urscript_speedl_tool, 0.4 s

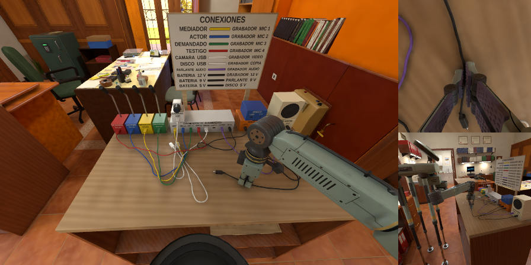R 172 486 282, 0 100 1, -43 1 -90, 3. Base. Head 0 41. Camera 505, 0 66 75, 100 0 0

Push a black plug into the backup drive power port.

speedl(in_tool([0.000, 0.000, 0.000, 0.00, 0.00, 0.00]), a=5)
rq_move(255)
set_base([0.000, 0.000, 0.000])
set_head([0.00, 0.00])
